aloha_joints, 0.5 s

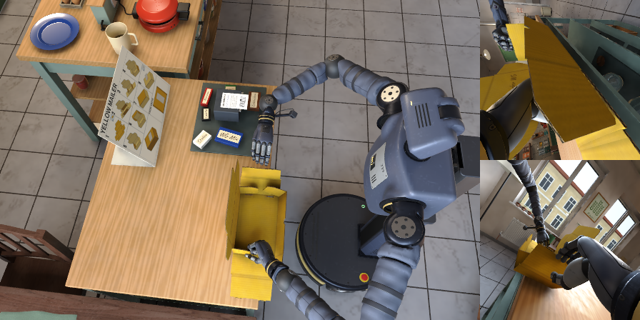R joints 51 50 -65 95 145 -49 -86, 486 -72 993, 2 67 -74, 1 74 67, 30, tips 15 24 124, 21 69 126, 4 69 125, -12 70 122, -28 72 110. L joints 69 74 -106 111 103 0 -97, 513 266 883, 76 1 -64, -2 100 0, 0, tips 13 -39 123, 17 -50 125, 7 -45 62, -10 -43 55, -22 -41 51. Torso joints 731. Base. Camera 472 551 2304, 8 -42 -90, -99 -13 -3
[1.206, 1.283, -1.857, 1.931, 1.794, 0.003, -1.685, 0.00, 0.013, -0.039, 0.123, 0.017, -0.050, 0.125, 0.007, -0.045, 0.062, -0.010, -0.043, 0.055, -0.022, -0.041, 0.051, 0.893, 0.871, -1.131, 1.654, 2.526, -0.850, -1.501, 0.31, 0.015, 0.024, 0.124, 0.021, 0.069, 0.126, 0.004, 0.069, 0.125, -0.012, 0.070, 0.122, -0.028, 0.072, 0.110, 0.731, 0.000, 0.000, 0.000]

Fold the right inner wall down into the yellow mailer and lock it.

[1.000, 1.273, -1.679, 1.907, 1.629, 0.039, -1.607, 0.00, 0.018, -0.068, 0.109, 0.023, -0.020, 0.108, 0.006, -0.045, 0.063, -0.010, -0.042, 0.056, -0.021, -0.042, 0.052, 0.627, 0.693, -0.920, 1.480, 2.498, -0.964, -1.676, 0.47, 0.015, 0.017, 0.125, 0.021, 0.077, 0.126, 0.004, 0.076, 0.125, -0.012, 0.076, 0.122, -0.028, 0.079, 0.110, 0.730, 0.000, 0.000, 0.000]
